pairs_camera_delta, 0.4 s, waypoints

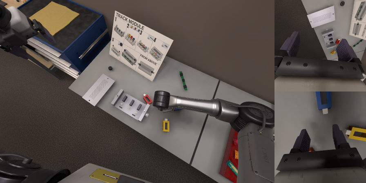R 181 82 651, 40 25 88, 22 91 -36, 58. L -344 -157 369, 4 22 97, 86 -51 8, 94. Base. Head 14 69. Camera 711, 0 -36 -93

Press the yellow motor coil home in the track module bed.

R: position x=-1 y=+49 z=-23 rotation rx=-0.4 ry=-9.9 rz=-22.9 | L: position x=+0 y=+0 z=+0 | base forward=+0 left=+0 turn_left=+0.0
